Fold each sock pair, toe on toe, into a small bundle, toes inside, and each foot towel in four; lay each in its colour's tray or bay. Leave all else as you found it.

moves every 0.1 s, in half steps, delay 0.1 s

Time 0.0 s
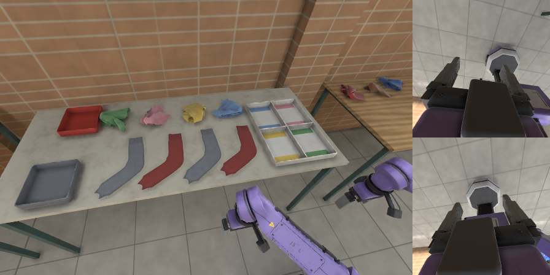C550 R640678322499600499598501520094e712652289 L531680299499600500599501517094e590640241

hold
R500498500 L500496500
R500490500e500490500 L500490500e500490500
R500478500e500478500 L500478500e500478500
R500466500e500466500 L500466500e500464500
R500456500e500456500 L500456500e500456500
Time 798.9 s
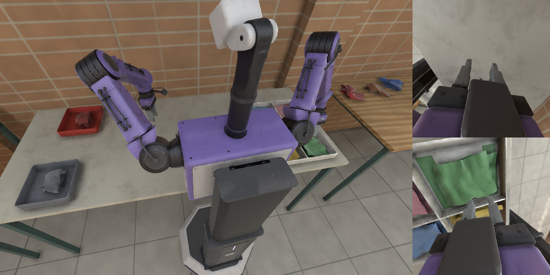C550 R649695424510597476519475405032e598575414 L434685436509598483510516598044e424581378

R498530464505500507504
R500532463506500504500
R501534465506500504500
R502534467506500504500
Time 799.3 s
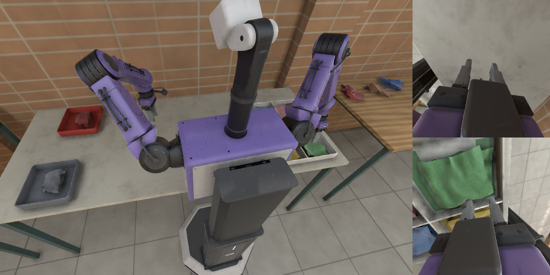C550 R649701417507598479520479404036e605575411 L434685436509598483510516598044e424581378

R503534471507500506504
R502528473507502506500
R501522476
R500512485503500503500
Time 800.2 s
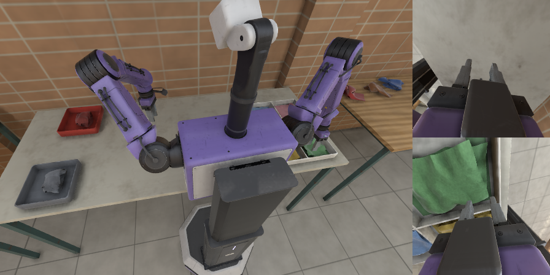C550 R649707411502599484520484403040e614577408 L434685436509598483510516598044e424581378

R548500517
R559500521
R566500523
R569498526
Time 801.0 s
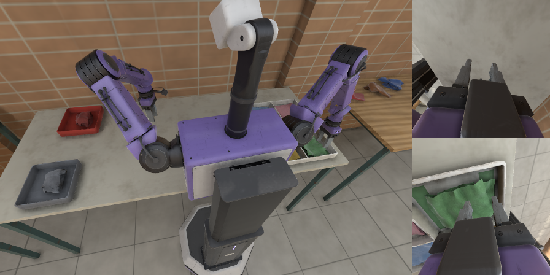C550 R668707418502599484520484403048e623584408 L434685436509598484510516598044e424581378

R525500509
hold
hold
hold
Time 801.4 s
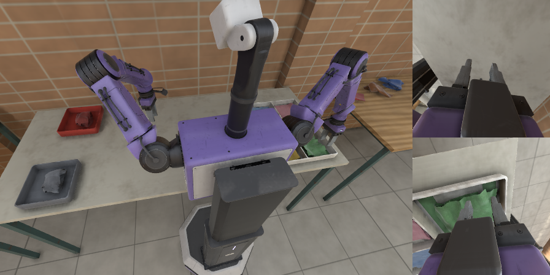C550 R673707420502599484520484403044e625586409 L434685436509598484510516598044e424581378

hold
hold
R504508498510500503503
R508516499519500505496
R512524497526500506500
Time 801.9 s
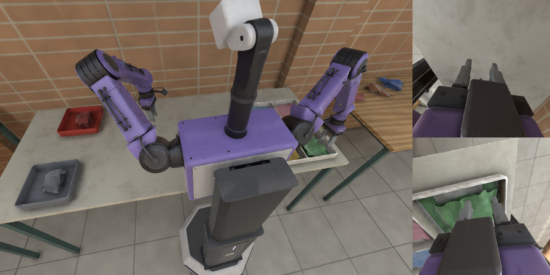C550 R674708420502599486520486403046e627586406 L434685436509598483510516598044e424581378

R514528497528500506500e545510447
R511530495530500505500e542512450
R509528496528500504500e537514454
R506526498519500503500e529516471
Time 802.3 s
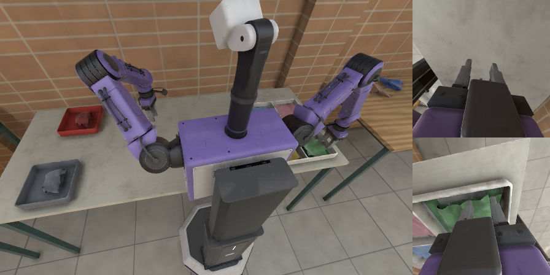C550 R676713419498600504521504402040e635588397 L434684436509598484510516598044e424581378

R502524499509500501503e518516491
R501522502e509516505
R499518503500500500497e505514511
R498516501e503512512
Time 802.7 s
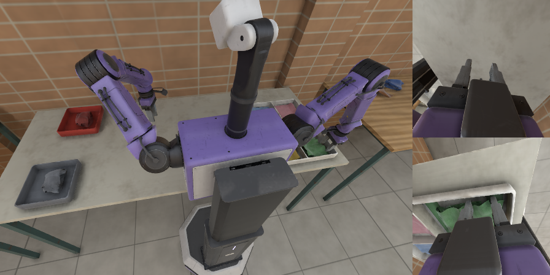C550 R676716419497599510521510403043e637590396 L434685436509598484510516598044e424581378

R500514500e501510513
hold
hold
hold
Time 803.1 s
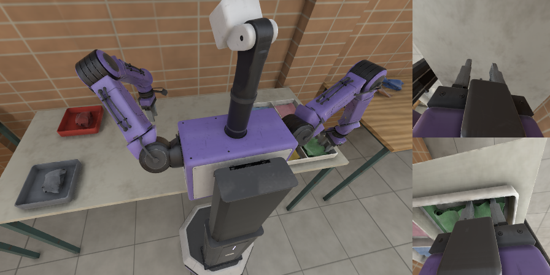C550 R676719419497600509521510403038e638592398 L434685436509598483510516598044e424581378

hold
R497498499500500500495
R497496499500500500490e495496504
R499496498500500500496e494498507
R502498495500500500497e495500509
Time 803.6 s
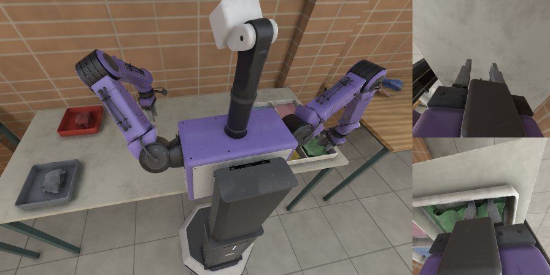C550 R676719419497600509521510403028e637592398 L434685436509598483510516598044e424581378

Re497500508
R501500493500500500494
R502500495e496500506
R501500493500500500495e495500509
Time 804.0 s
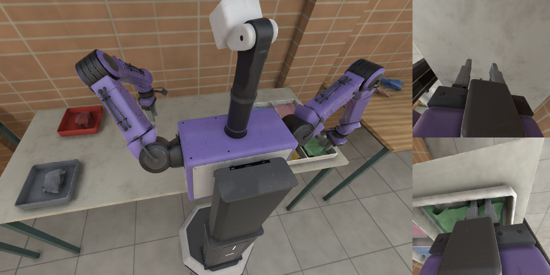C550 R676718418497600509521510403019e637592399 L434685436509598483510516598044e424581378

R501498493e493500509
R500498494500500500496e494498507
R500498494e496500506
R501500493500500500495e496500506
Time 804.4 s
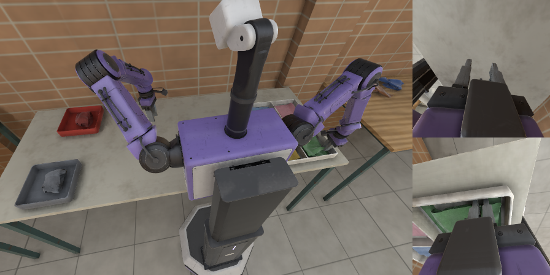C550 R677718417497600510520510403011e636592401 L434685436509598483510516598044e424581378

R501500493e499500503
R502500495500500500504e501500502
R501500497
hold
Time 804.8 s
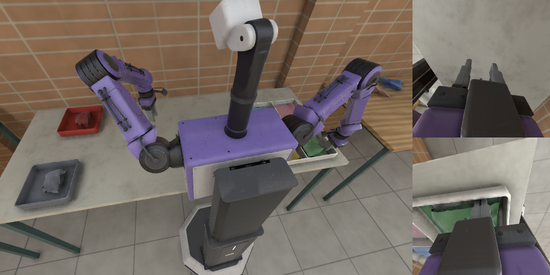C550 R677718416497600510520510403004e636592401 L434685436509598483510516598044e424581378

hold
R500500500500500500495
hold
hold
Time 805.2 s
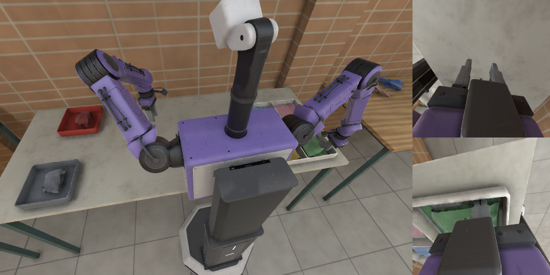C550 R677718416497599510520510403002e636592401 L434685436509598483510516598044e424581378

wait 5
R498488501497500499500
R494478502496500500500
R492466506493500499500
R492460508493500499500
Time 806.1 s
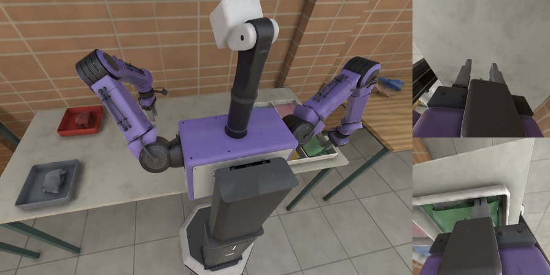C550 R676716416497600508520509402002e634591402 L434685436509598484510516598044e424581378

R492456508493500499500
R490458508493500499500
R492464508493500499500
R495470509493500499500
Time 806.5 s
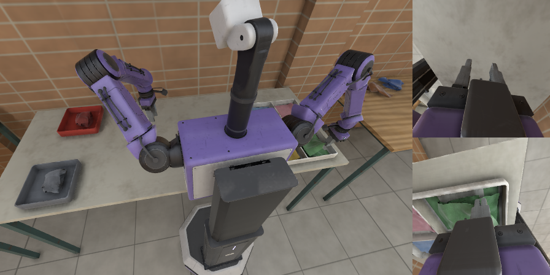C550 R675708418499600503520504402002e627585406 L434685436509598484510516598044e424581378

R496480506
hold
R500498500498500501500
hold
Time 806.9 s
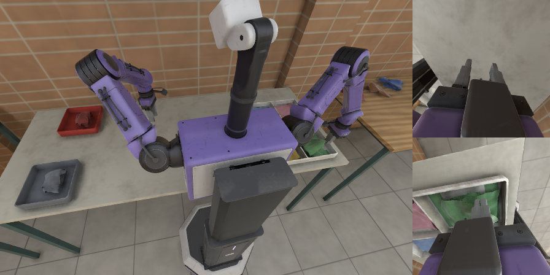C550 R674706419499600501520502402002e624584407 L434685436509598483510516598044e424581378

hold
hold
Re485508521
Re471516544
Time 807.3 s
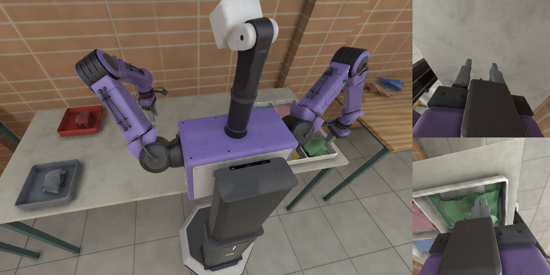C550 R674706419499600501520501402002e624585408 L434685436509598483510516598044e424581378

Re460526562
Re456534566
R500500500e454542567
Re451548565
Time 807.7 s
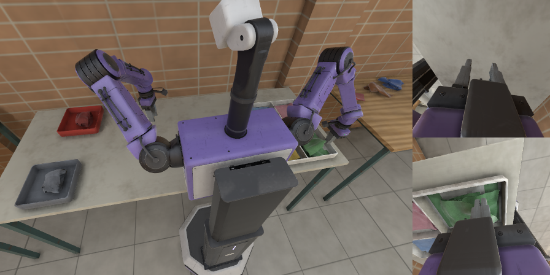C550 R674706419499600501520501402002e618588417 L434685436509598484510516598044e424581378

Re451556565
Re452566563
Re453574558
Re452578552
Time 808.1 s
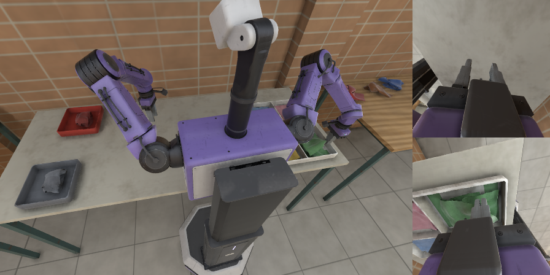C550 R674706418499600501520501402002e608601431 L434685436509598484510516598044e424581378

R496486506501498497500e453558539
R490468513502496495500e453520522
R487448521503496492500e449484508
R484436528503496492500e447472502
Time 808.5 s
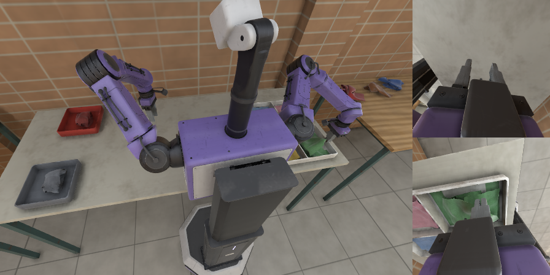C550 R673701421501600502522502403002e599607436 L434685436509598483510516598044e424581378

R481426532501494491500
R479420533501494491500
R480418530501494491500
R482418529503494492500e443466489
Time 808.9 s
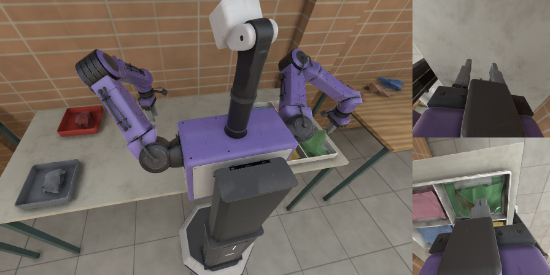C550 R670689425507600503525501403002e591602435 L434685436509598483510516598044e424581378

R481418527501494493500e445470486
R482416525501494493500e445472486
R481412523504492488500e440470481
R481410521507488484500e435472479
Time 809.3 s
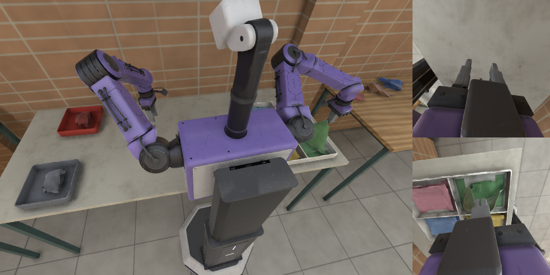C550 R667675430511599505529501404002e581596433 L434685436509598483510516598044e424581378

R480410519508484482500e433474474
R481410517509484481500e435478473
R485410515509484479500
R486410514509484479500
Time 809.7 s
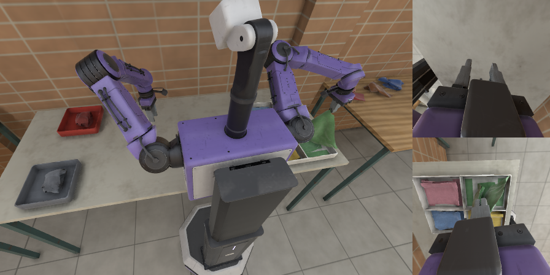C550 R663657434523596512538503408002e566591427 L434685436509598483510516598044e424581378

R486410512509482479500
R483408511509482479500e446492473
R483408511509482479500e450500477
R486408514509482479500e457500479
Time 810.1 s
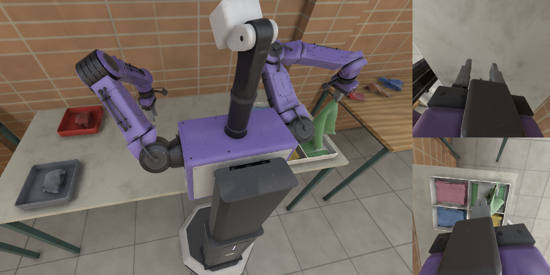C550 R661643436533593519547502412002e559588423 L434685436509598483510516598044e424581378

R492406518511482480500e469490476
R498404520512480482500e480492482
R497400525515476483500e488504496
R492396533515474483500e492508501
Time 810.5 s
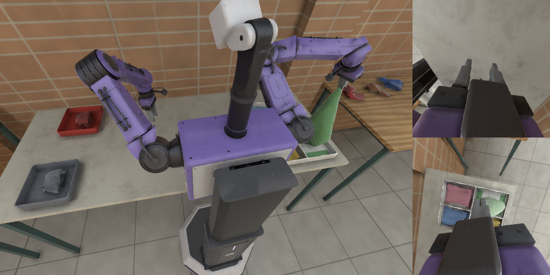C550 R659626439540587530557502418002e553587419 L434685436509598483510516598044e424581378

R490398539515474483500e495508504
R490404539517474482500e497500499
R491412536517476482500e503500501
R493420535517474482500e503494497
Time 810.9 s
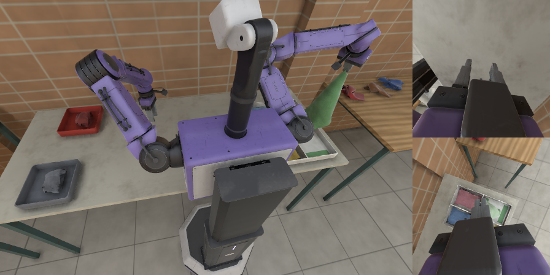C550 R657606446544578546571502429002e552588419 L434685436509598483510516598044e424581378

R491434536515474483500e500492494
R490448539515474483500e498494494
R487466542514472488500e500494494
R483480544512470493500e505488491
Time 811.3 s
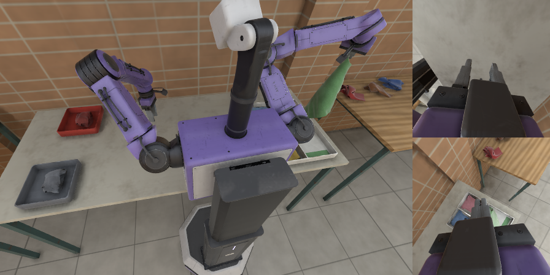C550 R655596453542569559581500441002e552587419 L434685436509598484510516598044e424581378

R480490547512466497500e511482489
R478492552510464498500
R474492558508464499500
R469492560508464499500
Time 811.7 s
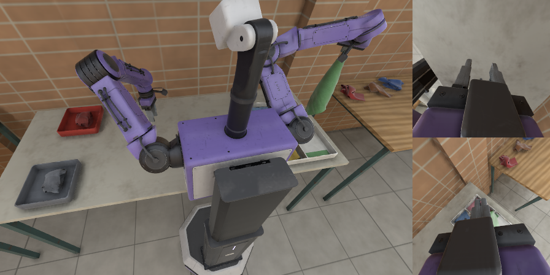C550 R652595460532565569590502457002e553585417 L434685436509598483510516598044e424581377

R465496562508464499500e512484493
R464498565508464499500e514486497
R462498565508464499500e516488498
R461496568509464501500e518486497
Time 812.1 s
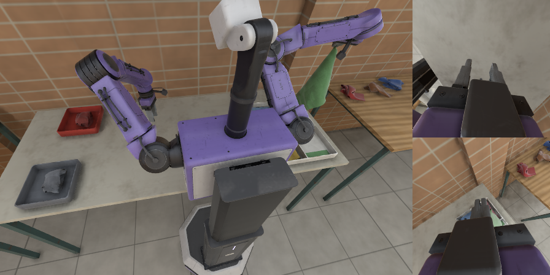C550 R645594473514561578598503480002e556581416 L434685436509598483510516598044e424581378

R460498566508464499500e521488498
R462500565508464499500e523488499
R463502563508464499500e527490502
R465500562508464499500e531490502
